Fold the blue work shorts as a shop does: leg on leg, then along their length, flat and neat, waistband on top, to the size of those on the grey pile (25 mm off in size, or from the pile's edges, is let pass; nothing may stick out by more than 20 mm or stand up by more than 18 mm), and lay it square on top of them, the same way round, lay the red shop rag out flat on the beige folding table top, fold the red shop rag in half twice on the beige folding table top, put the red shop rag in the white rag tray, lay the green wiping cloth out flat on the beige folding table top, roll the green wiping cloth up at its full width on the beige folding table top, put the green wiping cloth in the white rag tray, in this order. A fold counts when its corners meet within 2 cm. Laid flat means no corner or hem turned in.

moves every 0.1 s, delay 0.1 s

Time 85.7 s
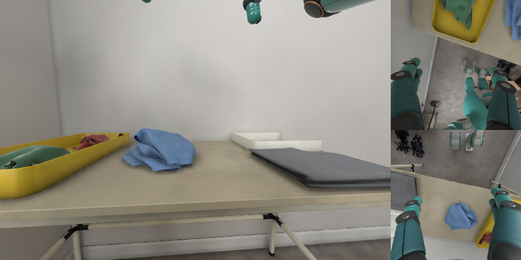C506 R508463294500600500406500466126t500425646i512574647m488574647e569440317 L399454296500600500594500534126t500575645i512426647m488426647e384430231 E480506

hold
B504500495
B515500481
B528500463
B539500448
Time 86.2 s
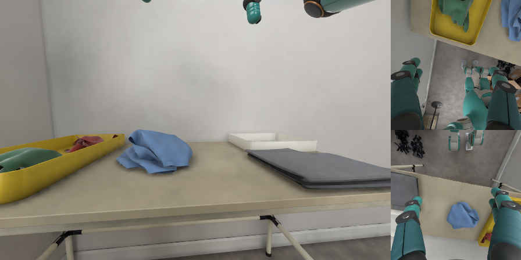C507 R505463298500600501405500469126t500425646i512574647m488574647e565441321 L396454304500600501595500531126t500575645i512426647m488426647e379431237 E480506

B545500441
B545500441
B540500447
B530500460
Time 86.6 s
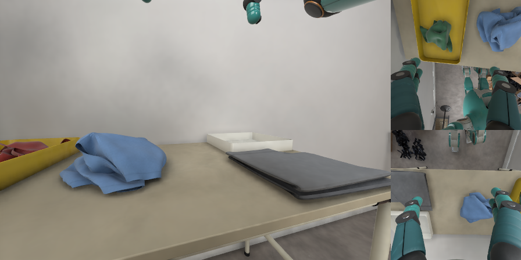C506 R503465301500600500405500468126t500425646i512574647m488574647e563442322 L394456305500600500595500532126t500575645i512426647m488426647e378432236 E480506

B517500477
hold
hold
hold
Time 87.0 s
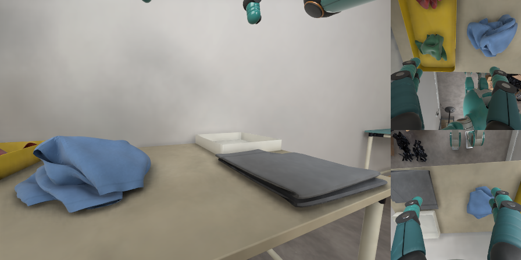C506 R504462298500600500406500467126t500425646i512574647m488574647e566439321 L395453301500600500594500533126t500575645i512426647m488426647e380429236 E480506

hold
hold
hold
hold
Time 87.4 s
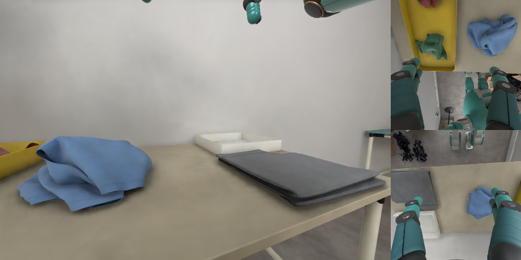C506 R507464298500600500406500467126t500425646i512574647m488574647e568441321 L398455300500600500594500534126t500575645i512426647m488426647e383431235 E480506

hold
R500496500e500496499 L500496500e500496499
R500489499e501489498 L500488499e501489498
R500482499501500500500e502481496 L501481498501500500500e502482497
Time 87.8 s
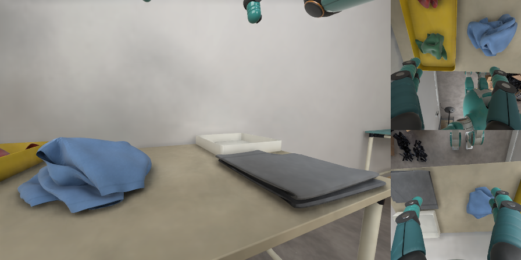C506 R507463297500600500406500467126t500425646i512574647m488574647e568441321 L398454300500600500594500534126t500575645i512426647m488426647e383431235 E480506

R501476499e502477495 L501475499e503478498
R501471498501500501500e501475494 L501470499501500501500e505476500
R500472499e501475493 L500471499e505475499
R500476499e502476493 L500475499e505476497
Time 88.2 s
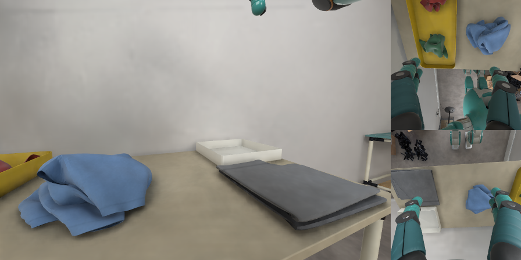C506 R504459296499600502406499466126t500425646i512574647m488574647e565438317 L395449298499600502594500534126t500575645i512426647m488426647e381429233 E480506

R500478499e502477493 L500477499501500500500e504477497
R500478499501500500500e503477492 L500477499e505478497
R501480499e503479492 L501480499e505479497
R501481500e503481491 L501482499e506481498
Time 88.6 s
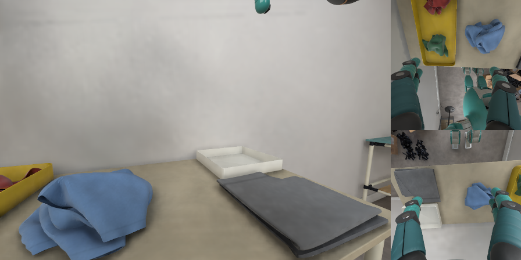C507 R505460295499600503405500468126t500425646i512574647m488574647e567440312 L396450299499600503595500532126t500575645i512426647m488426647e383430234 E480506

R500481500e503480489 L500480500e508480498
R500482500e504481488 L499483501e510481499
R499484501e505481486 L500485502e512482499
R499492503499500499500e505486485 L499494503499500500500e514485500
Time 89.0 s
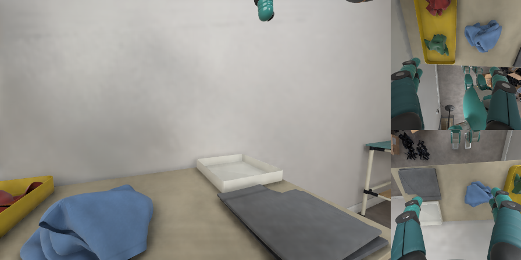C506 R507463292499600503406500466126t500425646i512574647m488574647e571442306 L398453294499600503594500534126t500575645i512426647m488426647e390432228 E480506

R499500505498500499500 L498503505498500499500
R498504504498500500500 L498506504498500499500
L499508503
hold
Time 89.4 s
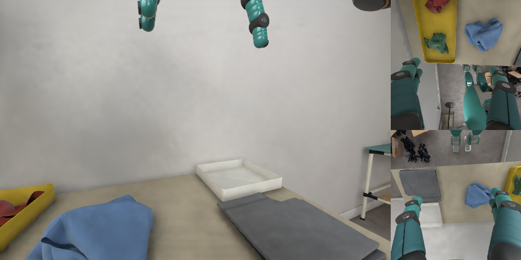C506 R504475295500600499406500466126t500425646i512574647m488574647e569451304 L395466297501600499594500534126t500575645i512426647m488426647e392441230 E480506

hold
hold
E510510
R500499501 E534533
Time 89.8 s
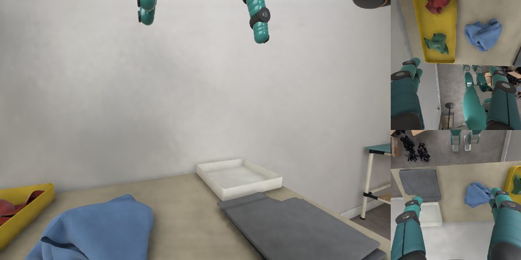C506 R504473294500600500406500466126t500425646i512574647m488574647e569450304 L395464296500600500594500534126t500575645i512426647m488426647e392440230 E480506

E560560
L500498499 E574573
E565565
hold
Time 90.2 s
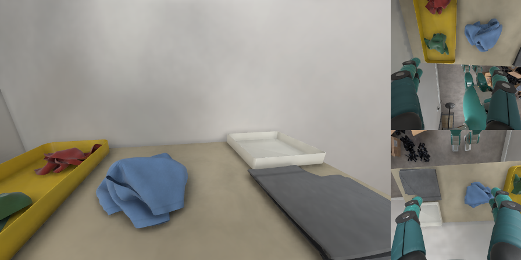C518 R515467292500600500401500486126t500425646i512574647m488574647e581443288 L408458315500600500599500515126t500575645i512426647m488426647e392433251 E494520

hold
hold
hold
hold
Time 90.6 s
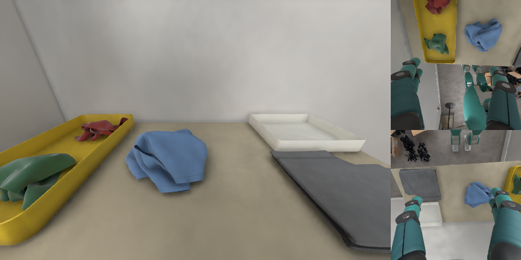C526 R528465289500600500400500499126t500425646i512574647m488574647e593442276 L426456327500600500600500501126t500575645i512426647m488426647e401432265 E500526

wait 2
B502500500
B513500500
B528500500
B542500500
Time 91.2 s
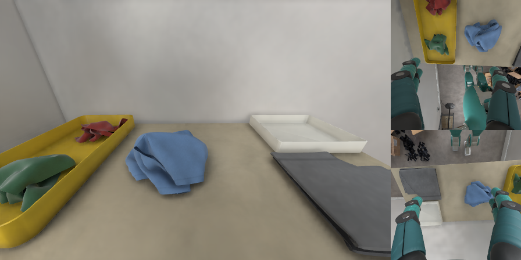C527 R527465290500600501400500500126t500425646i512574647m488574647e592442277 L425456328500600501600500500126t500575645i512426647m488426647e400432267 E500526

B551500500
B552500500
B546500500
B534500500
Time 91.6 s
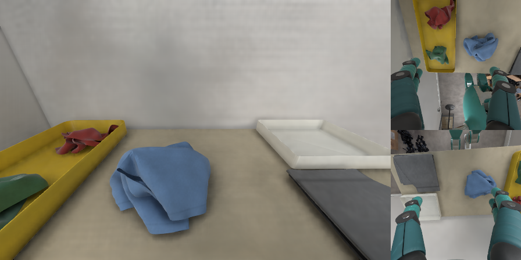C526 R528462292500600500400500500126t500425646i512574647m488574647e593438275 L426453330500600499600500500126t500575645i512426647m488426647e401428265 E500526

B518500500
hold
hold
hold
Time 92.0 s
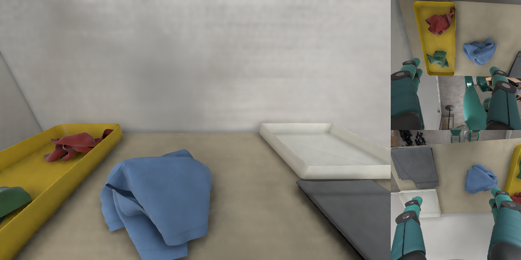C526 R529463288500600500400500500126t500425646i512574647m488574647e594439274 L427454326500600500600500500126t500575645i512426647m488426647e402429265 E500526

hold
hold
hold
hold
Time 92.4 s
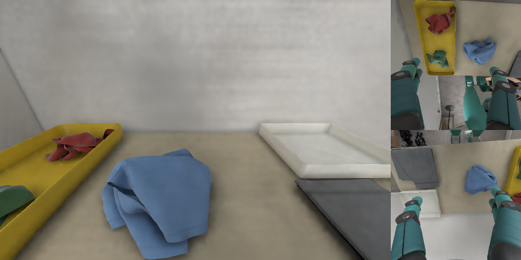C526 R527463290500600500400500500126t500425646i512574647m488574647e592440277 L425455329500600500600500500126t500575645i512426647m488426647e400430267 E500526

hold
hold
hold
R495504507t500508500i500492500m500492500e498497500
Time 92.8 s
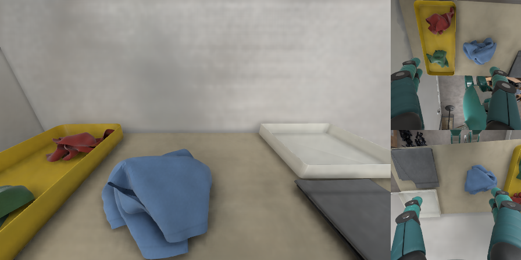C526 R527463290500600501400500500126t500425646i512574647m488574647e592440277 L425454329500600500600500500126t500575645i512426647m488426647e400430267 E500526

R489509513t500512500i500488500m500488500e494493500
R484515519t500511500i500489500m500489500e491492501
R481520524t500509499i500490499m500490499e487492502
R479524527t500507500i500489500m500489500e484491503
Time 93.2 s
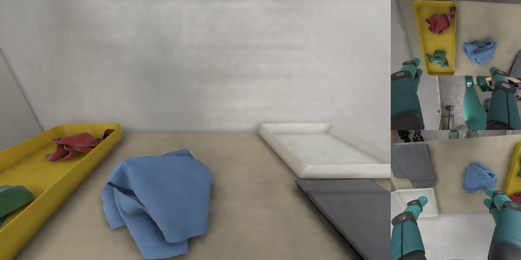C526 R522468297500600500400500500108t500437646i512562647m488562647e589437277 L425454329500600500600500500126t500575645i512426647m488426647e400430267 E500526

R477525528t500506500i500489500m500489500e480494505
R478527527t500506500i500489500m500489500
R479527526t500507500i500496500m500496500
R481530525t500507500i500496500m500496500
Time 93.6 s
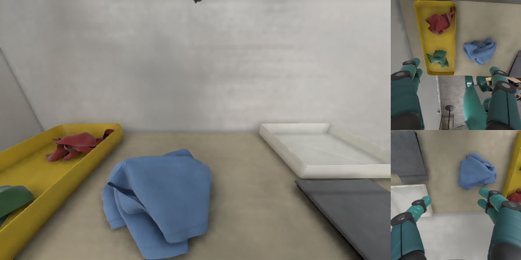C526 R512480309500600500400500500088t500444646i512549647m488549647e580436280 L425454329500600500600500500126t500575645i512426647m488426647e400430267 E500526

R482530524t500503500i500499500m500499500
R483531522t500504501i500492500m500492500e480514509
R483532521t500500499i500498500m500498500
R484532519t500501500
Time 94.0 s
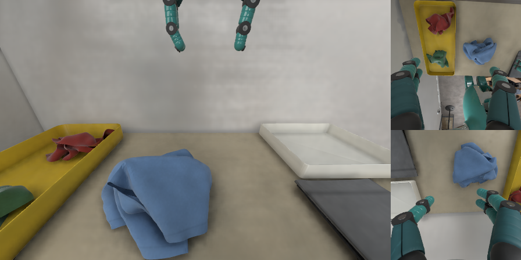C526 R504493319500600500400500500078t500450646i512545647m488545647e571443285 L425454329500600500600500500126t500575645i512426647m488426647e400430267 E500526

R485533518t500514499i500492500m500492500
R487533516t500503500i500502500m500502500
R488533515i500502500m500502500
R489534514
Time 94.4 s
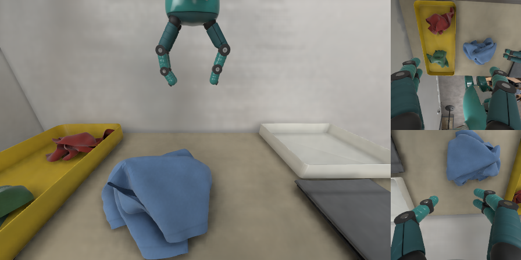C526 R498508327500600500400500500069t500457646i512542647m488542647e562452288 L425454329500600500600500500126t500575645i512426647m488426647e400430267 E500526

R490535512
R491537510
R491537510
R492538509
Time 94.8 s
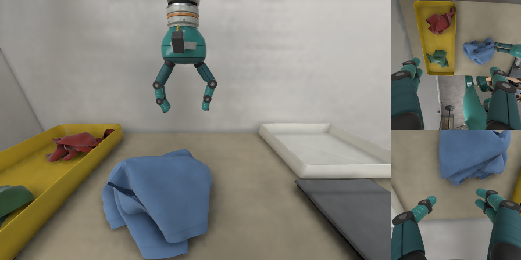C526 R493524332500600500400500500075t500453646i512546647m488546647e555462289 L425454329500600500600500500126t500575645i512426647m488426647e400430267 E500526

R493539508
R495538506
R496535504
R497528503
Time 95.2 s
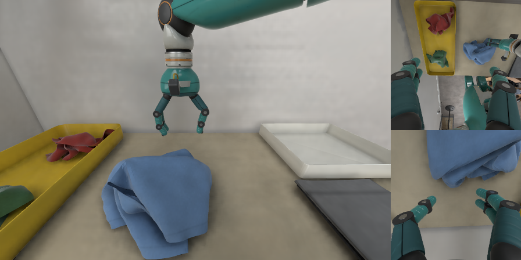C526 R491541335500600500400500500076t500453646i512546647m488546647e548472289 L425454329500600500600500500126t500575645i512426647m488426647e400430267 E500526

R498521502500499500500
R499511501
hold
hold
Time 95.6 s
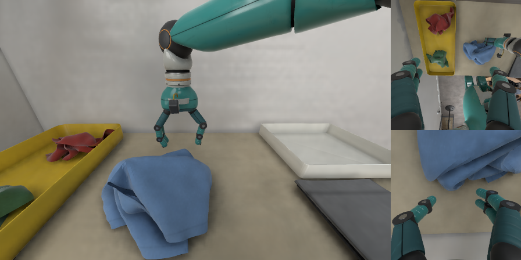C526 R490549336500600500400500499076t500453646i512546647m488546647e545478288 L425454329500600500600500500126t500575645i512426647m488426647e400430267 E500526

hold
R500504500 L500500500
R500509500
R501514499
R502516500
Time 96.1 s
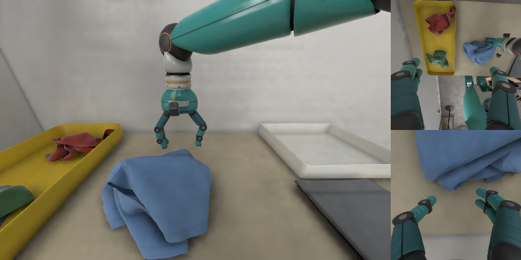C526 R490551336500600500400500499076t500453646i512546647m488546647e545479288 L425454329500600500600500500126t500575645i512426647m488426647e400430267 E500526

R502519500e498507498
R502521500
R501520501
R501518501
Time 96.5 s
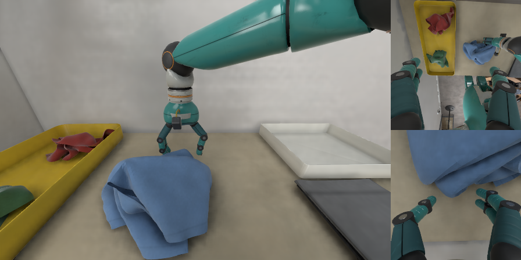C526 R491559336500600500400500499076t500453646i512546647m488546647e544483287 L425454329500600500600500500126t500575645i512426647m488426647e400430267 E500526

R501514501501501500500
R500511500
hold
R500502500
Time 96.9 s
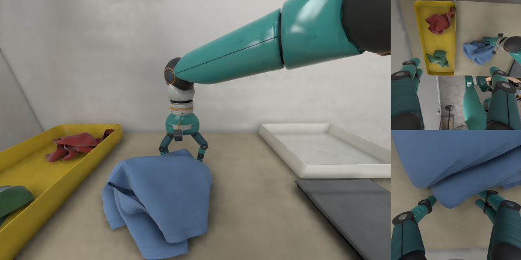C526 R491565336500600501400500500076t500453646i512546647m488546647e542487286 L425454329500600500600500500126t500575645i512426647m488426647e400430267 E500526

R500500500
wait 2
R500501500
R500502500
R500502500
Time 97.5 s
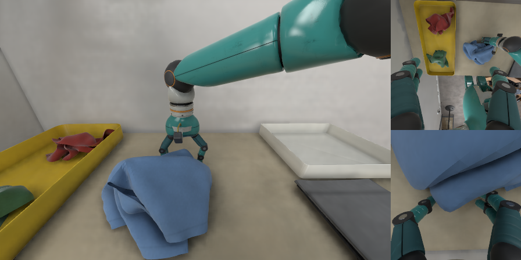C526 R491566336500600501400500500076t500453646i512546647m488546647e542487286 L425454329500600500600500500126t500575645i512426647m488426647e400430267 E500526

R500502500
R500502500
R500503500
hold
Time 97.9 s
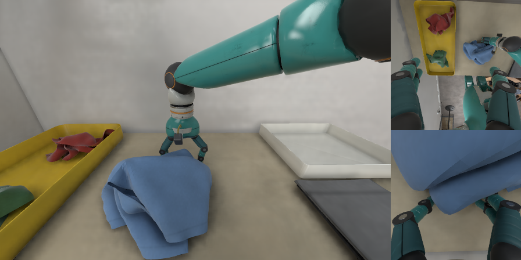C526 R491567336500600501400500500076t500453646i512546647m488546647e542488285 L425454329500600500600500500126t500575645i512426647m488426647e400430267 E500526

R500502500
R500502500
R500503500
R500503500
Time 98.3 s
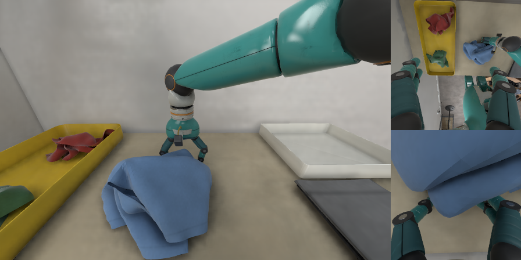C526 R491568336500600501400500500076t500453646i512546647m488546647e542488285 L425454329500600500600500500126t500575645i512426647m488426647e400430267 E500526

hold
R500502500
hold
Ri500501500
hold
Rt500504500i500496500m500496500
Ri500495500m500495500
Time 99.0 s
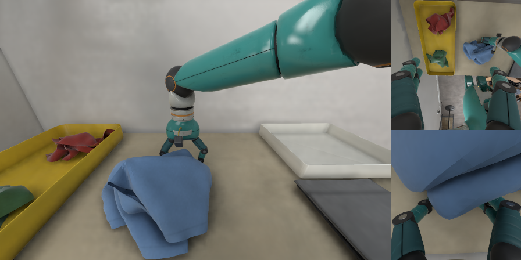C526 R491569336499600501400499500075t500453646i512546647m488546647e541489285 L425454329500600500600500500126t500575645i512426647m488426647e400430267 E500526

Rt500504500
Rt500505500i500495500m500495500
Ri500495500m500495500
Rt500505500i500495500m500495500
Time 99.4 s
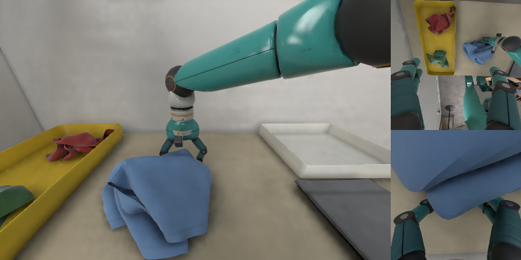C526 R491569336499600501400499500068t500457646i512543647m488543647e541489285 L425454329500600500600500500126t500575645i512426647m488426647e400430267 E500526

Rt500505500i500495500m500495500
Rt500505500i500495500m500495500
Rt500505500i500495500m500495500
Rt500505500i500495500m500495500
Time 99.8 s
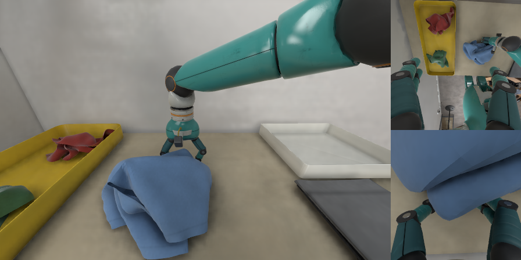C526 R491569336499600501400499500059t500463646i512539646m488539647e541489285 L425454329500600500600500500126t500575645i512426647m488426647e400430267 E500526

Rt500505500i500495500m500495500
Rt500505500i500495500m500495500
Rt500505500i500495500m500495500
Rt500506500i500495500m500495500
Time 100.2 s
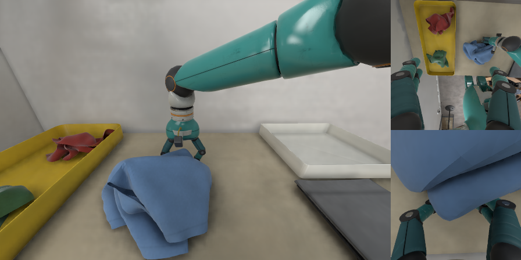C526 R491569336499600501400499500049t500468646i512535646m488535647e541489285 L425454329500600500600500500126t500575645i512426647m488426647e400430267 E500526

Rt500506500i500495500m500495500
Rt500506500i500495500m500495500
Rt500506500i500495500m500495500
Rt500506500i500495500m500495500
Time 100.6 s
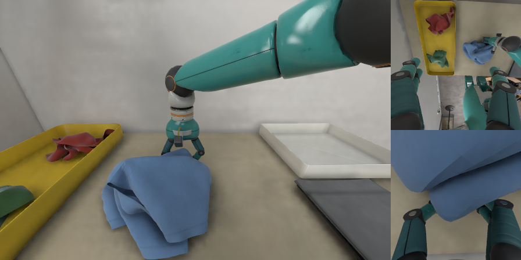C526 R491569336499600501400499500039t500475646i512531646m488530647e541489285 L425454329500600500600500500126t500575645i512426647m488426647e400430267 E500526

Rt500506500i500495500m500495500
Rt500506500i500495500m500495500
Rt500506500i500495500m500495500
Rt500506499i500495500m500495500
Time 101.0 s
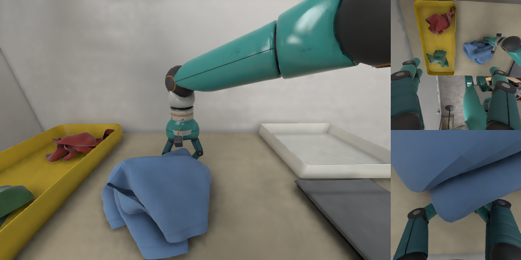C526 R491569336499600501400499500028t500481646i512528646m488525647e541489285 L425454329500600500600500500126t500575645i512426647m488426647e400430267 E500526

Rt500506499i500495500m500495500
Rt500506500i500495500m500495500
Rt500505500i500495500m500495500
Rt500505500i500495500m500495500
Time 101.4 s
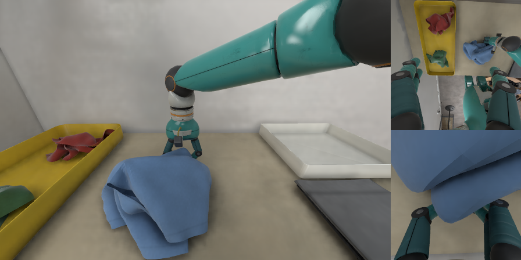C526 R491569336499600501400499500017t500488645i512524647m488520647e541489285 L425454329500600500600500500126t500575645i512426647m488426647e400430267 E500526

Rt500506500i500495500m500495500
Ri500495500m500495500
Rt500505500i500495500m500495500
R499503499t500506500i500494500m500495500
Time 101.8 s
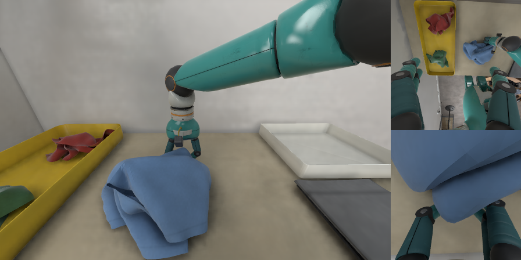C526 R491568336500600501400500500007t500493646i512520647m488515647e541489285 L425454329500600500600500500126t500575645i512426647m488426647e400430267 E500526

Ri500494500m500494500
Rt500505499i500494499m500493499
Rt500502499i500493499m500492499
Ri500492499m500491498
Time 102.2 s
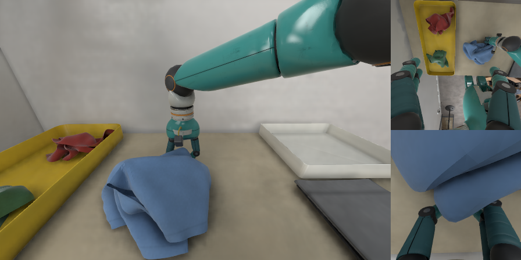C526 R491568336500600501400500500003t500495647i512516648m488513648e541489285 L425454329500600500600500500126t500575645i512426647m488426647e400430267 E500526

Rm500496498
Ri500492499
Ri500492499
Rt500505498i500496498m500495498
Rt500516492i500487495m500486495
Rt500526485i500480490m500478490
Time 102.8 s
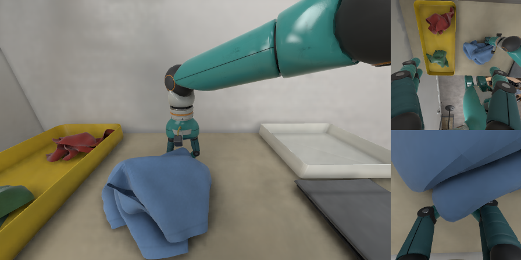C526 R491568336500600501400500500001t500494647i512512648m488512648e541489285 L425454329500600500600500500126t500575645i512426647m488426647e400430267 E500526

Rt500531480i500475487m500474487
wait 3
R500497500
R501492500
R501486500500499500500
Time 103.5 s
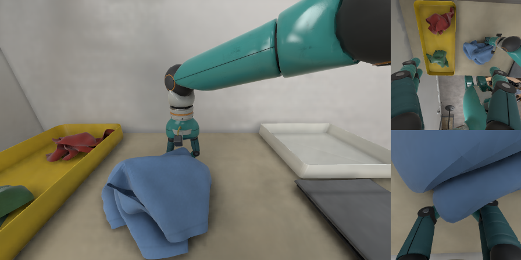C526 R491567336500600501400500500000t500495646i512511647m488511647e541489285 L425454329500600500600500500126t500575645i512426647m488426647e400430267 E500526

R501481500
R503478500499500500500
R504478500
R504477500
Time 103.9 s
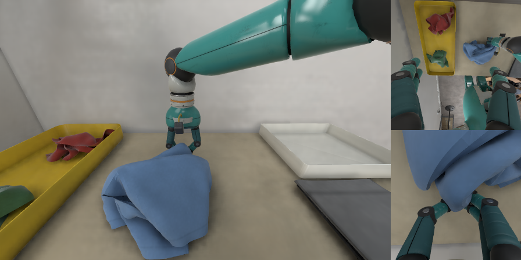C526 R492559336500600501400500499000t500495646i512511647m488511647e545484287 L425454328500600500600500500126t500575645i512426647m488426647e400430267 E500526

R504477499
R506478498
R508478497
R509477497e515484503
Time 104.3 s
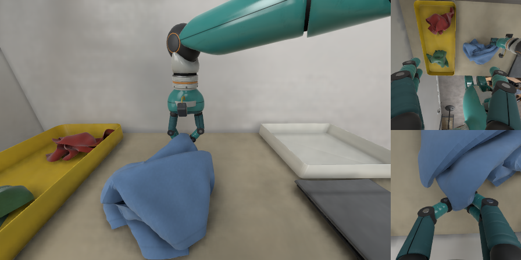C526 R494549336500600501400500499000t500495646i512511647m488511647e550479288 L425454328500600500600500500126t500575645i512426647m488426647e400430267 E500526

R510478497
R511478497
R512478497
R511479497
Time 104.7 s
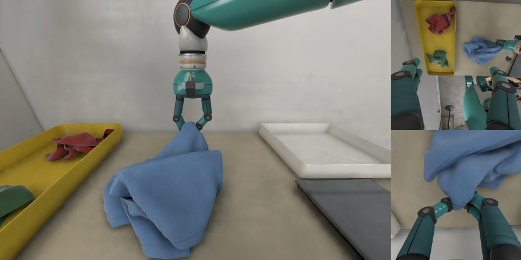C526 R499539334500600501400500499000t500495646i512511647m488511647e557472289 L425454329500600500600500500126t500575645i512426647m488426647e400430267 E500526

R510482497
R509486497
R507490497
R504495498
